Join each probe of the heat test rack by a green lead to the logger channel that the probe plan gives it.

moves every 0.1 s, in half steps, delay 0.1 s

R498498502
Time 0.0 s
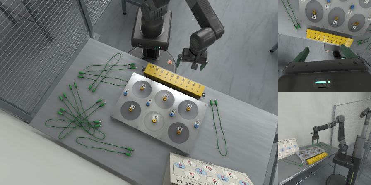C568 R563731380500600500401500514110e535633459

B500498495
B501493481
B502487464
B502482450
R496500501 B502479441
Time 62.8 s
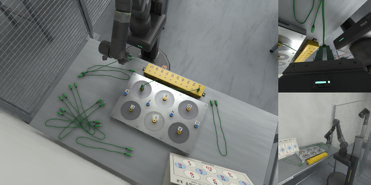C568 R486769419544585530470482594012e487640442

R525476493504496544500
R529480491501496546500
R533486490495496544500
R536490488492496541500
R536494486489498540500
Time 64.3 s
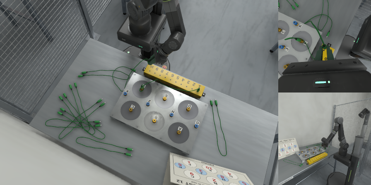C568 R515767407446584496492500600012e528639453

R504558498499502513500
R498546501504500509500
R496530502505500506500
R499516503
R498508501503500501500
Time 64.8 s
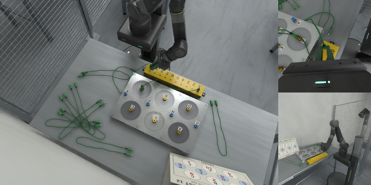C568 R517780406436576494493501600012e544650440

R498504501
hold
hold
hold
hold
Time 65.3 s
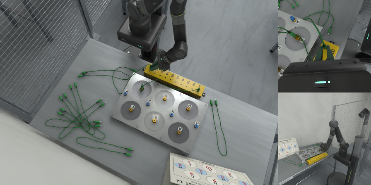C568 R517781406436576495493500600012e544651439

hold
hold
hold
hold
R496500502
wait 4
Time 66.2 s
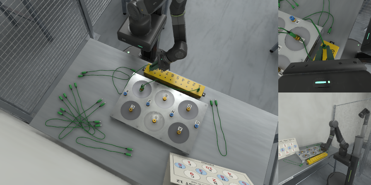C568 R517781406436576495493500600012e544651439

R496506500
R496514500498500501500
R496514502
R498508501
R498506501
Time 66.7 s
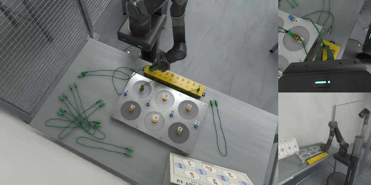C568 R516784406435576495493501600012e545653437

R498510501
R498514501
R498516501
R498518501
R498522501
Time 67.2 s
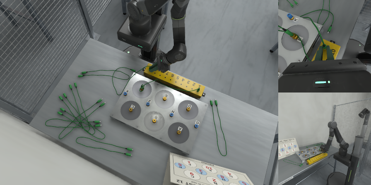C568 R516786406435575494493501600012e547655436

R498518501
R498514501
R498506501
R498498501
R498496501
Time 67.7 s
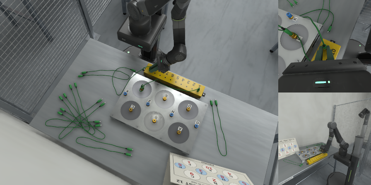C568 R516787406434575494493501600012e548656435

hold
hold
hold
hold
R498498501
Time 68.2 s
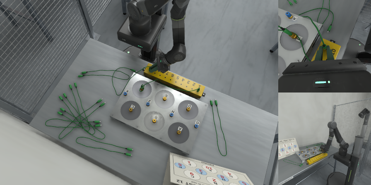C568 R516787406436576495493501600012e547655435

hold
hold
R498498501501500502513
hold
hold
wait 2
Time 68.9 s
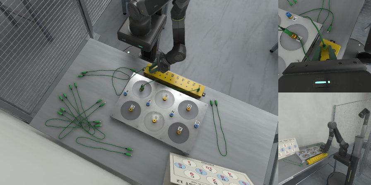C568 R516787406435576495493501600025e547655435

hold
R509488500497498497500
R524468500492492493500
R534438502489490485500
R536412502490490478500
R523404503497492473500
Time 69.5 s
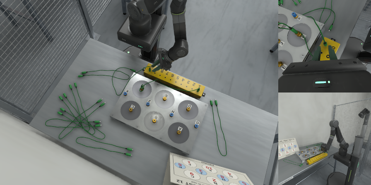C568 R521780406440579488488506599025e543648444

R508416503507494471500
R491432504514496472500
R474446505518498472500
R459458507518500472500
R448470510519504474500
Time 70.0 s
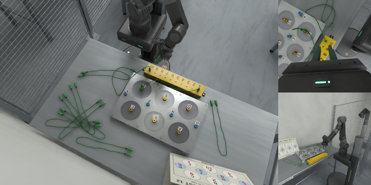C568 R522758407464593491485503599025e518633465

R443480510519506474500
R441488511517506470500
R441494511515506469500
R441498509512508468500
R441502509509510465500
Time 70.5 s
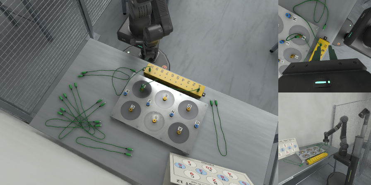C568 R506753410492599508489491599025e505630471

R442506506504510465500
R443510506502510464500
R445516505497510464500
R447524504494510463500
R453530503492510462500
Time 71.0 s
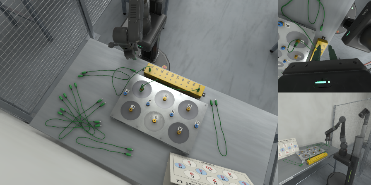C568 R491755412528595510495491599025e497631465

R461538500489510461500
R469546499485510461500
R476560500485510461500
R483576501487510462500
R489578500492510468500
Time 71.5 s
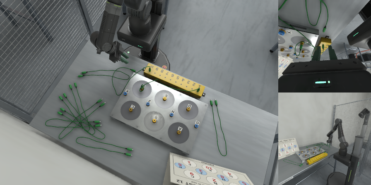C568 R480768412562578495504503600025e476639446

R496570502501506478500
R501554502506502489500
R502538504506500495500
R502522504505500498500
R501512502
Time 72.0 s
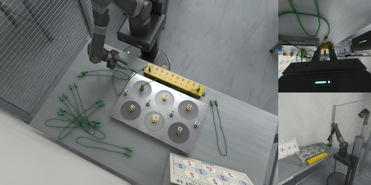C568 R479785412576565492510502600025e457656429

R501506502502500499500
hold
hold
hold
hold
hold
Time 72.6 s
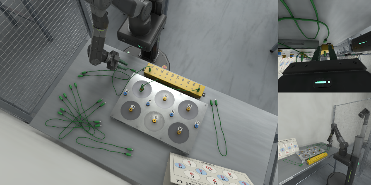C568 R479787412576564493510500600025e456658427

hold
hold
hold
R503500501
R505498502
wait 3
R505496506500512500500
R511492510500526500500
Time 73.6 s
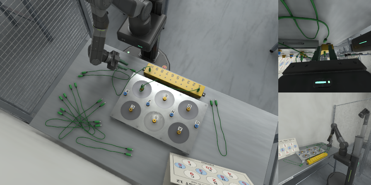C568 R479787412576564493510500600025e456658427

R513494514500532500500
R510500513498532501500
R509504509498524501500
R505504506500516500500
R504502505
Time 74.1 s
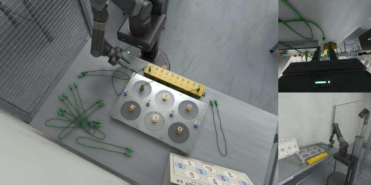C568 R482787415571564472536500593025e453655433

hold
R503500501
hold
R501500502
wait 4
R512506497
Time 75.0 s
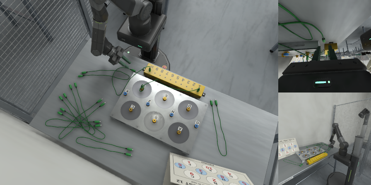C568 R482787415571564471538500593025e453656433

R523514492500502500500
R531528486
R535538485
R526532489
R512520497498500501500
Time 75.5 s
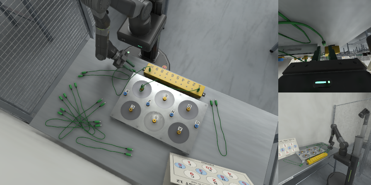C568 R490795412571564471539500592025e453663424

R503512501
R501510502
hold
R501502502500500500475
hold
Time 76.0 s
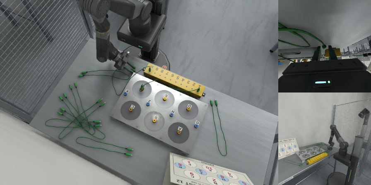C568 R490797411571564470539500592025e452665422

hold
hold
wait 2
R503498501
R501492502
R497486503
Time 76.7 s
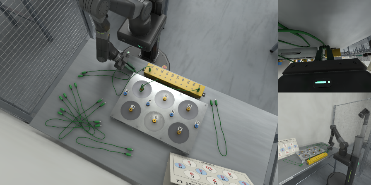C568 R490796411571564470539500592012e452665423

R494474505
R492462506
R492460506
R491466504
R495480502
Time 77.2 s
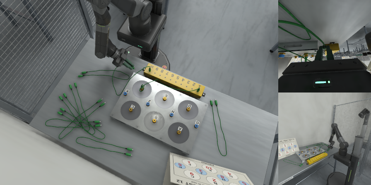C568 R487788413571564470539500592012e456656430

hold
hold
hold
hold
R505472498494498505500
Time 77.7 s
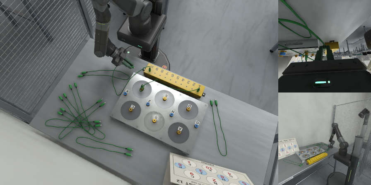C568 R487787413571564470539500592012e456655431

R509440491487494510500
R520416487486482517500
R530406478490470522500
R536410473498464525500
R536420473505462526500
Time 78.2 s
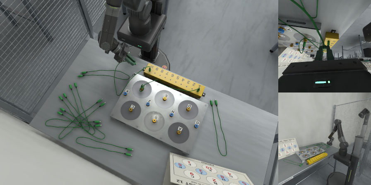C568 R492768408565572476521513597012e475640446

R538428468509464529500
R541434464508468533500
R545440458507472536500
R549444452508478538500
R554454445507482541500
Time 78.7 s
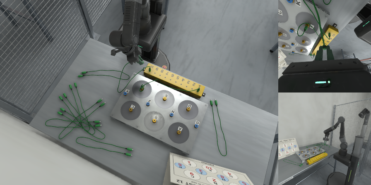C568 R503749398543590500487506599012e496632462

R558464439504486544500
R561476436501494546500
R563488435499498547500
R560502434496502545500
R557514435494506544500
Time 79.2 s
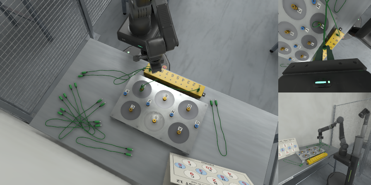C568 R520742380500600506479494598012e509634457

R550526440490508546500
R544534445487510545500
R538546452485510544500
R532556459484508542500
R528574465486506541500
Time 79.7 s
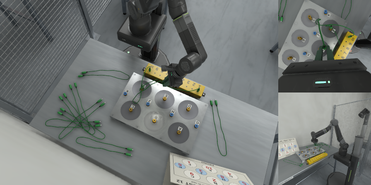C568 R533752364458591498490497599012e529645438

R524588470488506538500
R515584480494502525500
R507566490501500513500
R499544498504500505500
R499530503503500503500
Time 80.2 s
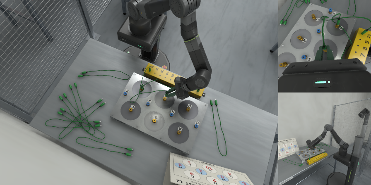C568 R538772358436577496493500600012e547664423

R499518503
R501508502
R498502501
R499500503
hold
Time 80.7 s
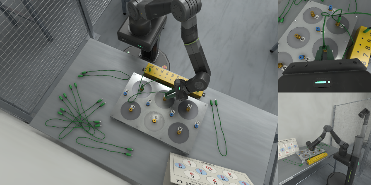C568 R538776358435576497493499600012e548668420

hold
R498498501501500502500
hold
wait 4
R496498502
hold
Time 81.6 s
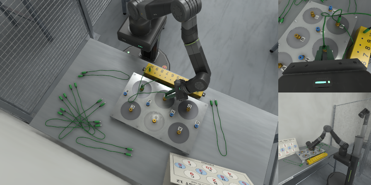C568 R538776358435576497493498600012e549668420

hold
hold
R497506503499500498500
R495512504
R496510502
R498508501
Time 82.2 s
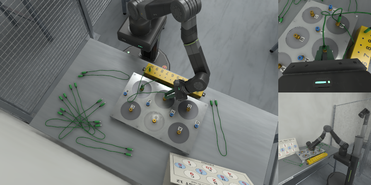C568 R537777358435576497493499600012e548669420

R499508503
R499508503
R499512503
R499516503
R499520503
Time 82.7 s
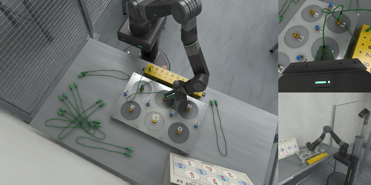C568 R537780358435576496493499600012e549670419

R497522503
R496520502
R496512502
R497504503
R497498503
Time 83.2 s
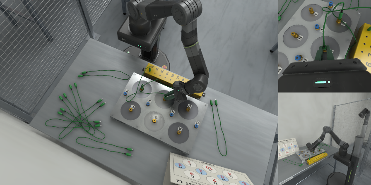C568 R537782358435576496493499600012e550671418

R497496503
hold
hold
R499496503500500500500
R499498503
hold
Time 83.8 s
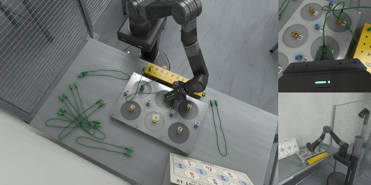C568 R537782358436577496493499600012e549671418

hold
R499498503500500500513
hold
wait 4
R509484500497498499500
R527460501493494494500
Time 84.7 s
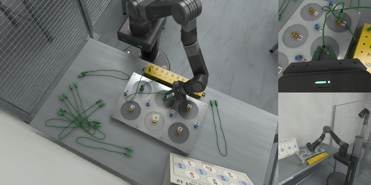C568 R537781358436577496493499600025e549670419

R536426502490488493500
R530390500488480492500
R507376501491470500500
R475382509499458512500
R450406516507452521500
